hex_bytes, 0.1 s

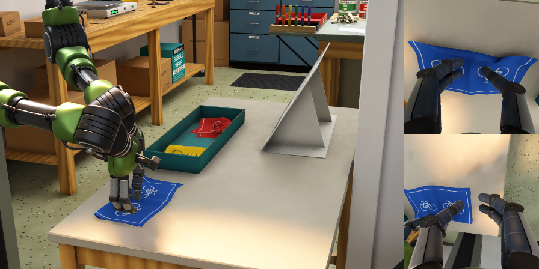R -161 547 1112, 7 98 20, -33 21 -92, 26, tips 0 -22 146, 12 21 147, -12 21 147. L -186 586 1267, -1 100 -1, 34 1 94, 32, tips 0 25 146, 12 -24 146, -12 -24 146. Base. Camera 621, 0 34 94, 100 1 0

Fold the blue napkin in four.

800800800800800800CB28008008008008008008008008007F280B83D800800800BF1800800800800800800800800800800800800
